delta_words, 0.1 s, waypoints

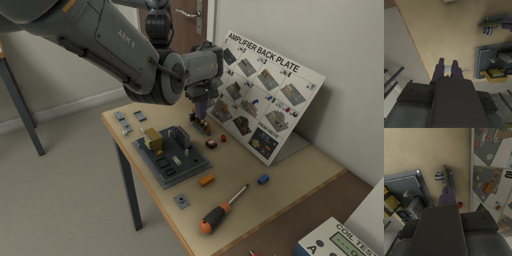R 31 567 775, 0 100 0, 84 0 54, 1. L -105 512 878, 0 100 0, 22 0 -98, 20. Base. Camera 630, 0 63 78, 100 0 0

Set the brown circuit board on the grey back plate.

R near 1 tipaway 0 open 2 L right 0 B500500500
